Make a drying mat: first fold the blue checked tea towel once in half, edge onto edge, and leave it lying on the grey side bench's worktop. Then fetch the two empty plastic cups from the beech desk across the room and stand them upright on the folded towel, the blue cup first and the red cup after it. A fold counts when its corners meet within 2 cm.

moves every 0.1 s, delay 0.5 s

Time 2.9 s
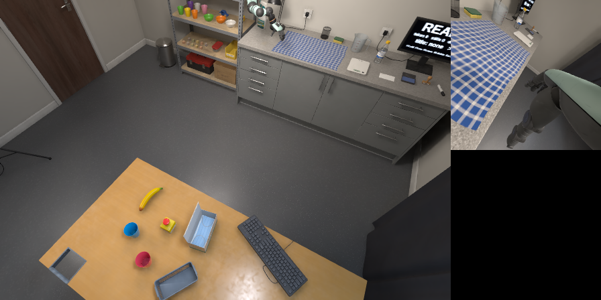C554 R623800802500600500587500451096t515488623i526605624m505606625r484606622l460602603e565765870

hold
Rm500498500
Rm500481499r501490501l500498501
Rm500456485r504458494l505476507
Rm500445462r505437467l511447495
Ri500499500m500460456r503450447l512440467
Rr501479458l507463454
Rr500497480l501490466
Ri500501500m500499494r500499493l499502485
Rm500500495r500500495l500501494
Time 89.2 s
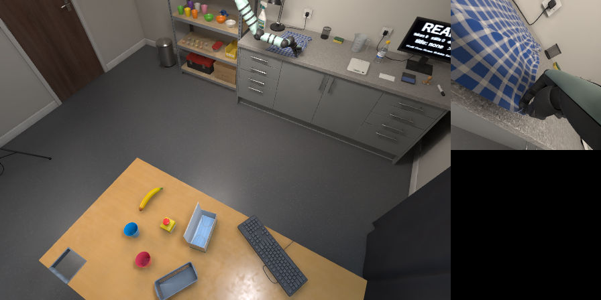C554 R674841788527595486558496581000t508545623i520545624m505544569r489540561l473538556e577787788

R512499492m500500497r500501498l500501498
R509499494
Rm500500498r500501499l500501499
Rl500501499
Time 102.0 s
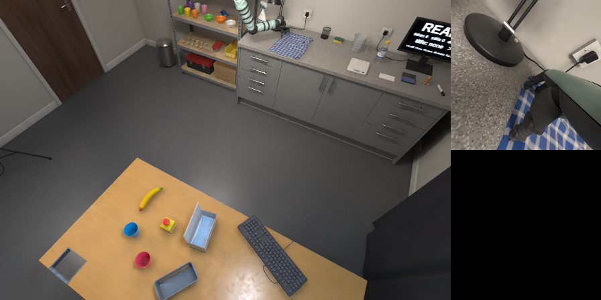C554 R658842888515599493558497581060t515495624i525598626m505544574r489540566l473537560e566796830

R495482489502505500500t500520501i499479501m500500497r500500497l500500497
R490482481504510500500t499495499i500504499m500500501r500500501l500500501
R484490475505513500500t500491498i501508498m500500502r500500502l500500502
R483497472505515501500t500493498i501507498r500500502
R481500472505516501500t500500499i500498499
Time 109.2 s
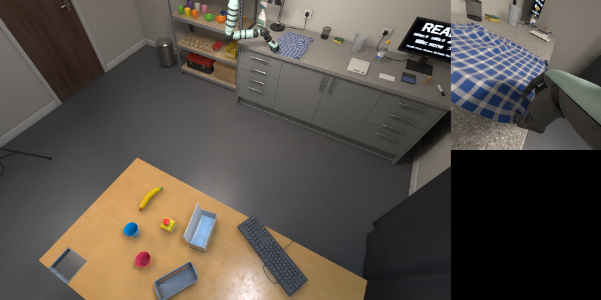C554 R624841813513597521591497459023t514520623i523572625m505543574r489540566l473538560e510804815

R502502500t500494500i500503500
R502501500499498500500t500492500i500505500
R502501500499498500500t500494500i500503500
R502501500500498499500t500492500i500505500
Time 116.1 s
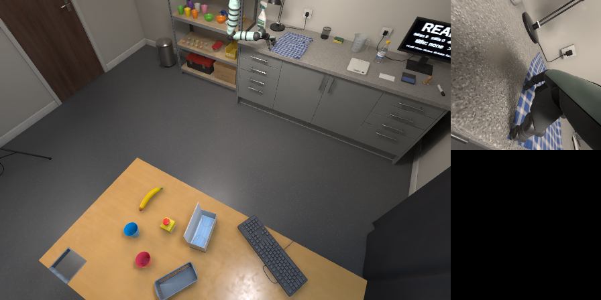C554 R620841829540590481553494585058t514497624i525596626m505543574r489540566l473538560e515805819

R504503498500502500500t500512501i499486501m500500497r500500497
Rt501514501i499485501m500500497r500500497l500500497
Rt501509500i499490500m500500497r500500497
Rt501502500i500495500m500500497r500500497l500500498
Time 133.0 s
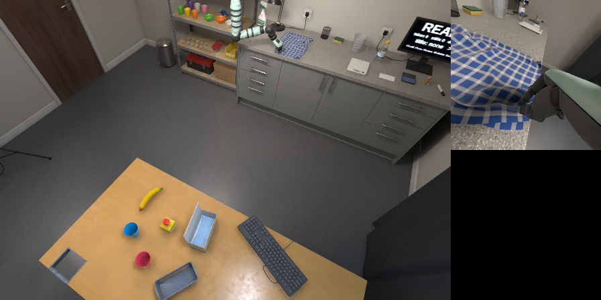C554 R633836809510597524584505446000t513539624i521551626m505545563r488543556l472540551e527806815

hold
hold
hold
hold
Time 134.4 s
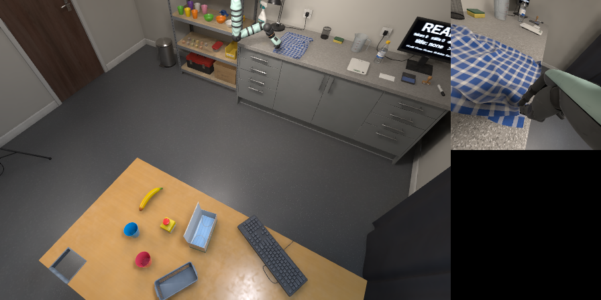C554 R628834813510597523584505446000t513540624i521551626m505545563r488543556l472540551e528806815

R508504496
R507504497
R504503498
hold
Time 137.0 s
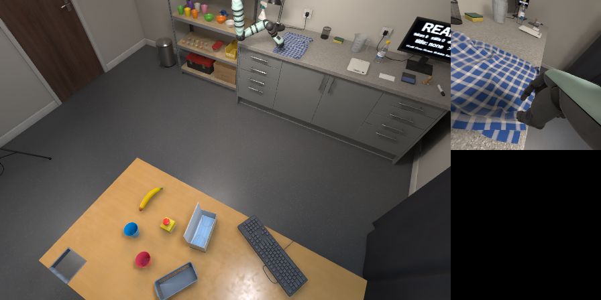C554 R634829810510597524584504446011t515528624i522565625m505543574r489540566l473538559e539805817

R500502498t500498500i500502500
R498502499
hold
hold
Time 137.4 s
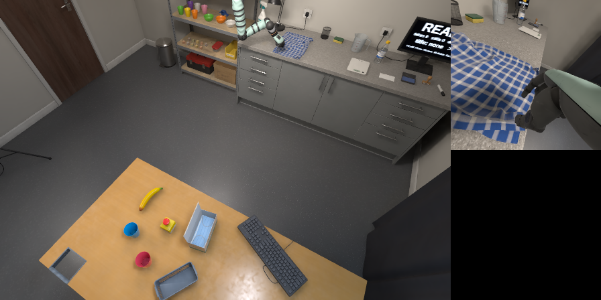C554 R634828810510597524584504446024t515520624i523574625m505543574r489540566l473538559e542805818

hold
Rt500496500i500503500
R500501500
hold
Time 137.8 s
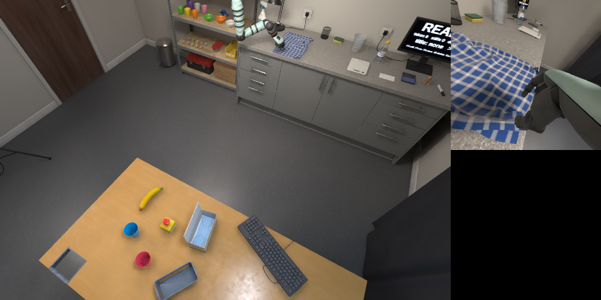C554 R634829810511597524584504446027t515518624i523576625m505543574r489540566l473538559e538805817

R499501500
hold
R500501500
hold
hold
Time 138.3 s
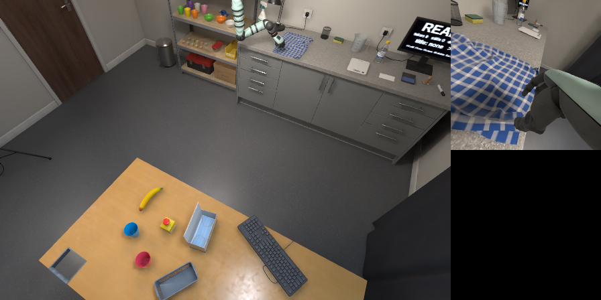C554 R634829810511597524584504446031t515515624i523578625m505543574r489540566l473538559e537805817

hold
R500501500
hold
R499502500
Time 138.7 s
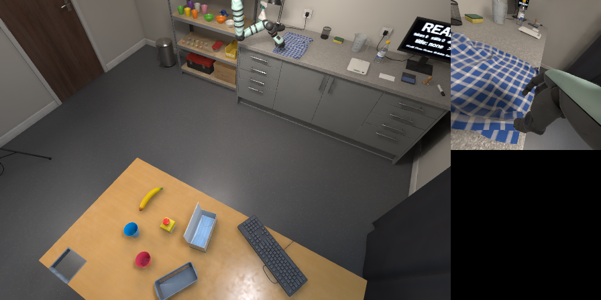C554 R634829810511597524584504446032t515514624i523579625m505543574r489540566l473538559e536805817

hold
R500501500
hold
hold
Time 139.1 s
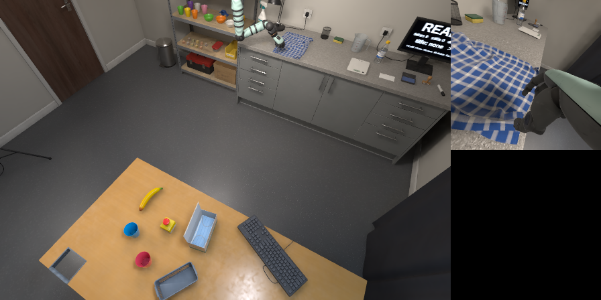C554 R634829810511597524584504446032t515514624i523579625m505543574r489540566l473538559e536805816

hold
R500501500
hold
R499502500
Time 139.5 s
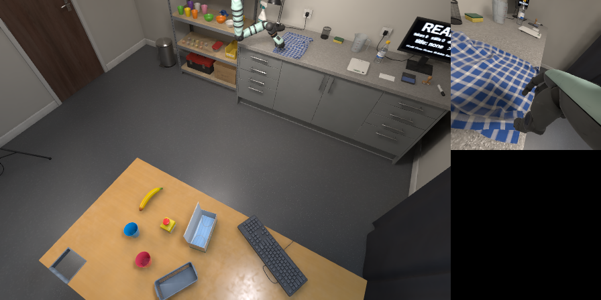C554 R634830810511597524584504446032t515514624i523579625m505543574r489540566l473538559e534806816

hold
R499502500
hold
R500500500
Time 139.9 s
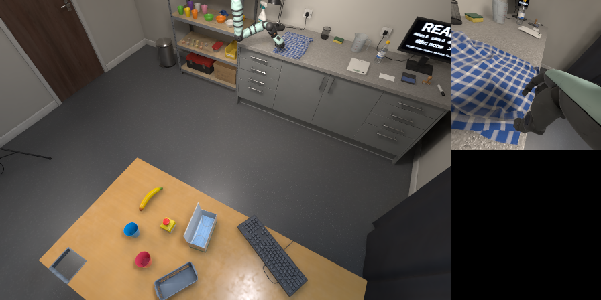C554 R634830810511597524584504446032t515514624i523579625m505543574r489540566l473538559e534806816

hold
hold
R499501495499499498500
R498502493498498496500
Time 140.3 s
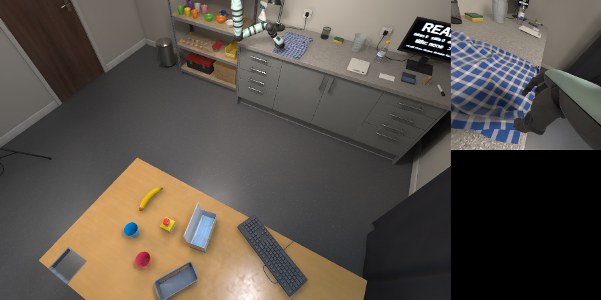C554 R633831810511597524584504446032t515514624i523579625m505543574r489540566l473538559e532806816

R494504494498498495500
R495503496499498494500
R494504494499497494500
R494504494499497494500
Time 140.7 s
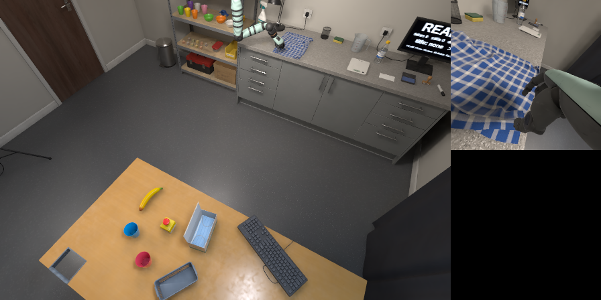C554 R634831810512597524584503446032t515514624i523579625m505543574r489540566l473538560e532806816

R497506496499498495500
R499508496499498496500
R501511496499499497500
R503513497
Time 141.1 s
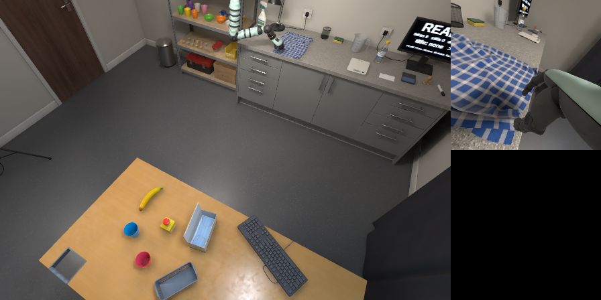C554 R632832806518596521586495449032t515514624i523579625m505543574r489540566l473538560e521806815

R504512497
R505508497
R504505498
R502502499
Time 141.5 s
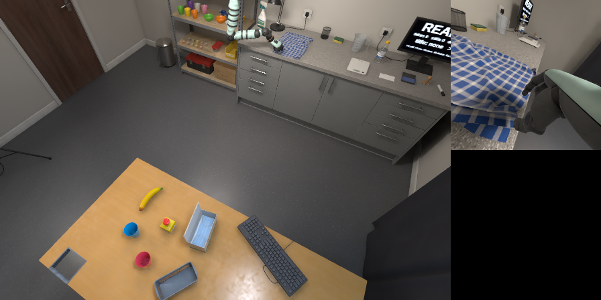C554 R631835804523595520587489452032t515514624i523579625m505543574r489540566l473538560e514805817

hold
hold
hold
hold
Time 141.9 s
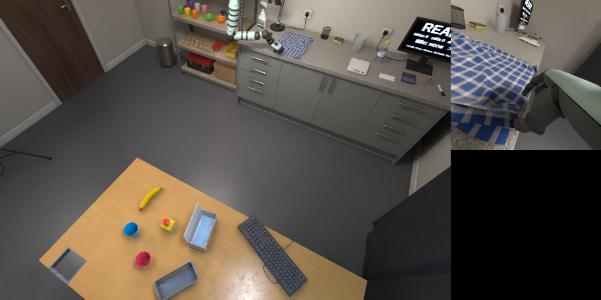C554 R633840803524595520587488452032t515514624i523579625m505543574r489540566l473538560e514805817

R500501500
hold
R500501500
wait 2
R499501500
R496501502
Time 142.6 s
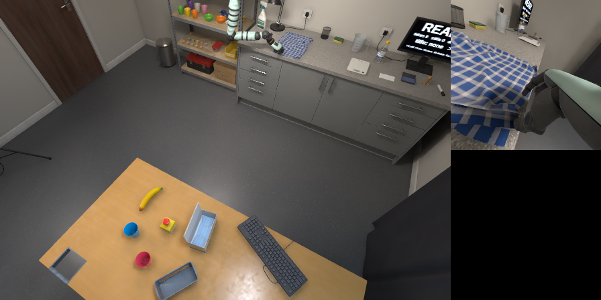C554 R633840803524595520587488452032t515514624i523579625m505543574r489540566l473538560e515805817

R494501504
R493501505
R493501504
R492501504
R493501503
hold
R499501501t499497500
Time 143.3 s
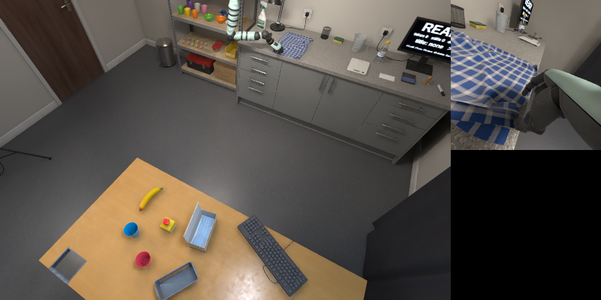C554 R632841803524595520587488452031t515515624i523579625m505543574r489540566l473538560e513805817

hold
Rt499497501
R500500500t499497501
R499496501
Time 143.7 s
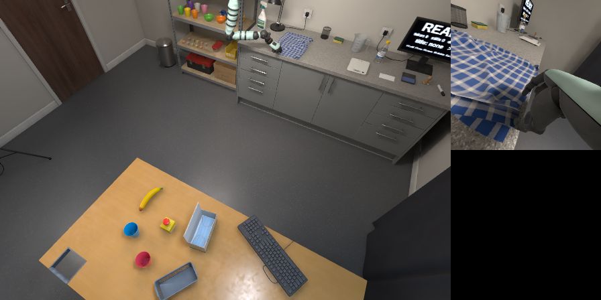C554 R629841805524595520587488452031t515515624i523579625m505543574r489540566l473538560e510804817

R498492502t499500500i500499500
R499492504501501501500t500502499
R500494507502501503500t501507499i500495500m500500499r500500499l500500499
R501496509502501504500t501502500i500498500m500500501r500500501l500499500
R501497509501502504500t500503500i499496500
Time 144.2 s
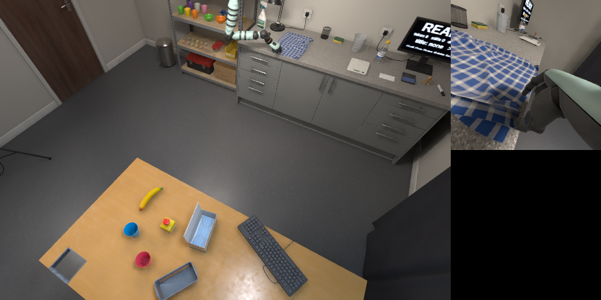C554 R629840805524595520587488452032t515514625i523579625m505543574r489540566l473538560e510804817

R501498506501501503500t500503500i500497500m500500501r500500501
Rt499500500i500499500
Rt500501500i500499500l500501500
Ri500501500
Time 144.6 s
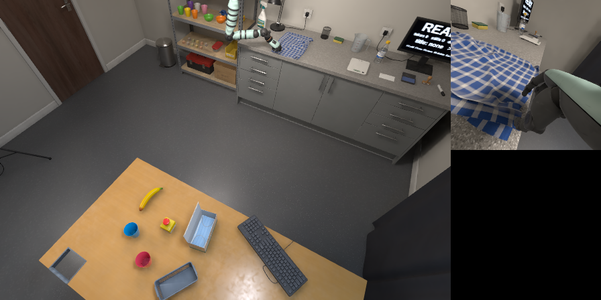C554 R628837808522595522587491451028t515517624i523576625m505543574r489540565l473538559e510804816

Ri500499500
Ri500500501
R499501501t501505500i500496500m500500499r500500499l500500499
Rt500501500i500499500l500499500
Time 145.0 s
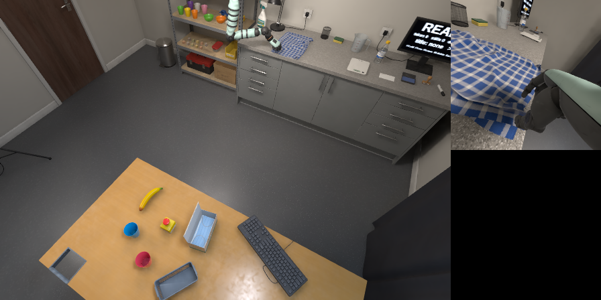C554 R628837810518596522586495450025t515518624i523573625m505543575r489540566l473537560e513805815

R499500501t500503500i500496500
R499500501t500504500i500495500l500500501
Rt500506500m500500501
R499501500i500494500
R499500500t500504500i500495500
R498500500t500504500i500494500
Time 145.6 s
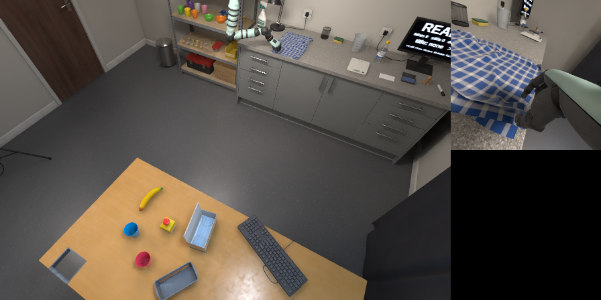C554 R628837810518596522586495450021t515521624i523571626m505543574r489540566l473538559e513805815

Rt500505500i500494500
R499501501t500504500i500494500
Rt500504500i500495500
Rt500504500i500494500
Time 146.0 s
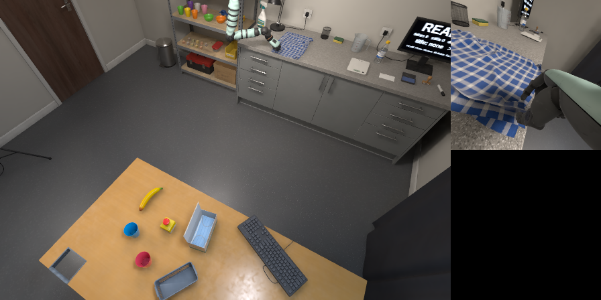C554 R627837810518596522587495450013t515526624i522566626m505543574r489540566l473538560e512805815

R499500500t500505500i500494500
Rt500505500i500493499
Rt500505500i500493498
Rt500505500
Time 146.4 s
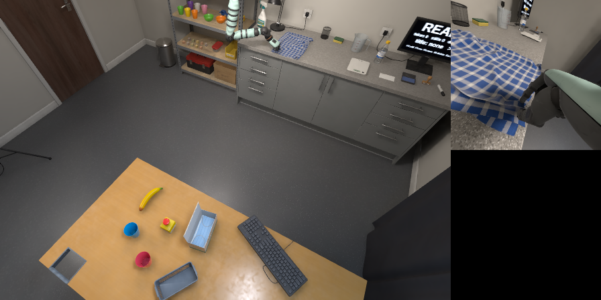C554 R627837810518596522586495450005t515531624i521558626m505543575r489540566l473538560e512805815

Rt500506499
Rt500508499
Rt500507498i499494498m500500499l500500499
Rt501512496i499488496m500500497r500500498l500500498
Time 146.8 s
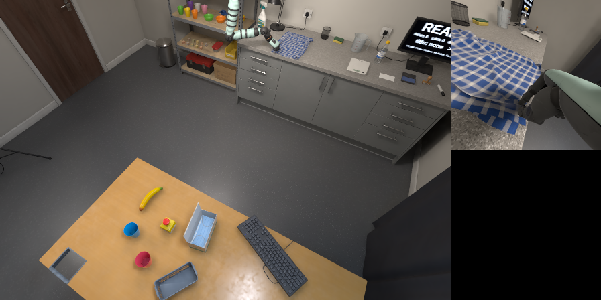C554 R626837810518596522586495450000t515536625i521552626m505543575r489540566l473538560e511805815

R500497501t502516494i499483493r500500497l500500497
R499493503m500500497r500500497
R498493505m500500497r500500497l500500498
R496496507m500500497r500500497l500500498
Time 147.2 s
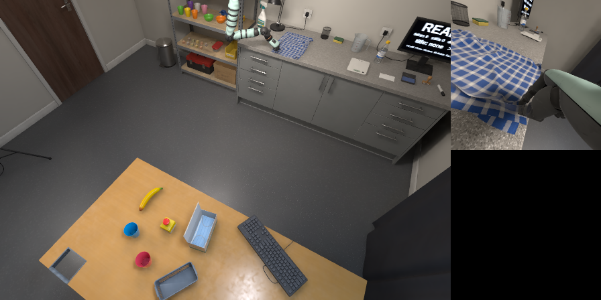C554 R626837810518596522586495450000t515538625i521552626m505543575r489540566l473538560e511805815

R495499508m500500497r500500497l500500498
R495501508m500500497r500501497l500500498
R498501505m500500497r500501497l500500498
Rm500500497l500501498
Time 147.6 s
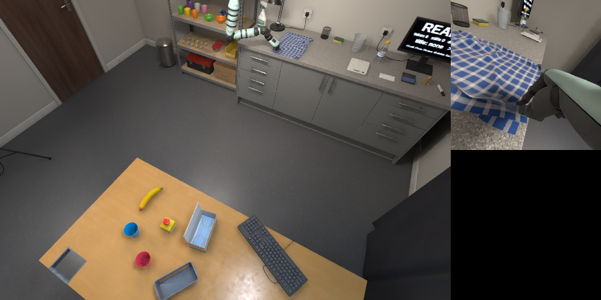C554 R626836811518596522586495450000t514538625i521551626m505543572r489540563l473538557e512805814

R500500500m500500497r500501498l500501498
Rm500501498l500501498
Rm500501498r500501499
R501502501m500501499r500501499l500501499
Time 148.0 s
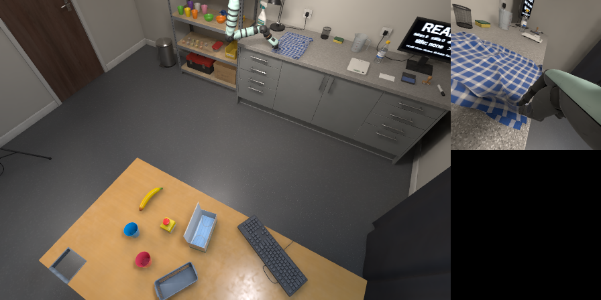C554 R624835814518596522586495450000t514538625i521551626m505543568r489540559l473538555e511805813

R502505501
R502506501l500501499
R502506500
R502504500
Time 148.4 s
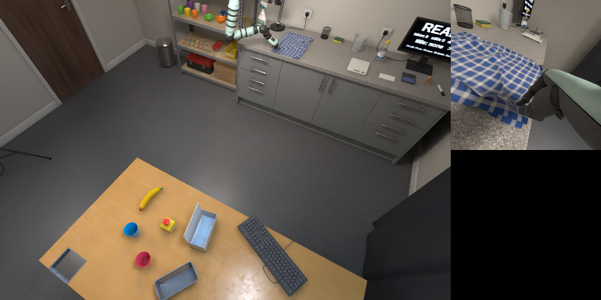C554 R624835815518596522586495450000t514538625i521551626m505544564r488542556l473539552e511805812

R501503500
Rt502513495i499488495m500500501r500500502l500500501
Rt501504498i500498498m500499506r500499505l500499504
Rt501497499i501506499m500498508r500497509l501497506
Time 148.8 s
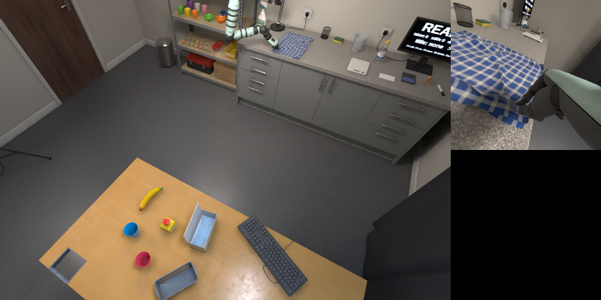C554 R625837815518596522587495450000t514538625i521551626m505545563r488543555l472540551e511805813

Rt501496500i501508500m500500506r500498508l501498506
Rt501495500i501507500m500500506l500499505
Rt500498500i500503500r500500502
Rt499496500i500503500
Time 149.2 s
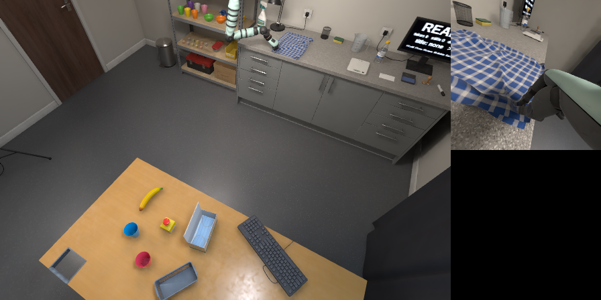C554 R625838815518596522586495450000t514538625i521551626m505545563r488543556l472540551e511805813

Ri500503500
Rt500497500
hold
Rt500497500i500503500
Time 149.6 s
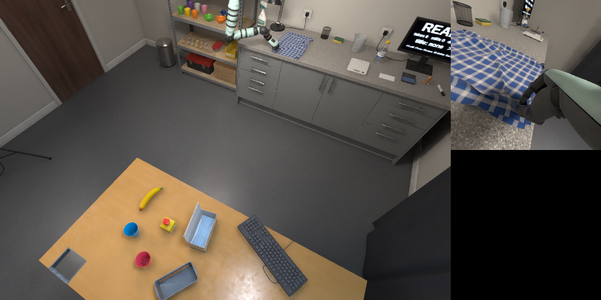C554 R625838815518596522586495450001t515535624i521558625m505544572r489540565l473537558e511805813

R500499500t500498500i500501500
R500497500t500496500i500504500
R500495500t500498500i500502500
R500492500499500497500t500496500i500505500
